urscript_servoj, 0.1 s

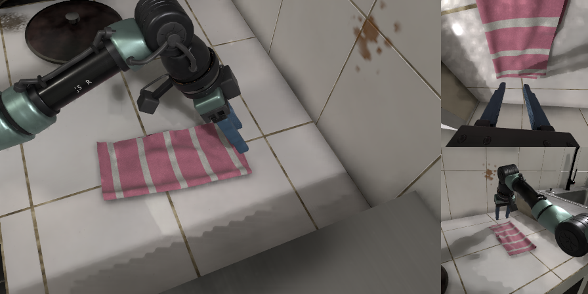R joints 6 49 -10 64 -4 -87 13, 699 -53 48, 44 -18 -88, 23 97 -9, 39. Torso joints 526. Camera 487 -367 559, 28 49 -83, 92 -39 9
servoj([0.1131, 0.8597, -0.1803, 1.1238, -0.0630, -1.5243, 0.2337])
rq_move(131)
set_torso([0.526])

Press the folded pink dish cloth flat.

servoj([0.1121, 0.8577, -0.1795, 1.0734, -0.0641, -1.4697, 0.2375])
